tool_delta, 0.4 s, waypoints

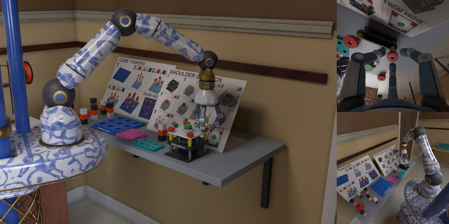R 144 473 1407, 0 100 0, 65 0 -76, 38, tips 0 -27 146, 23 13 147, -24 13 147. Base. Camera 583, 0 28 96, 100 0 0

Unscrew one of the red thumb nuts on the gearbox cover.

R500500501500501602501t500500500i500500500m500501499
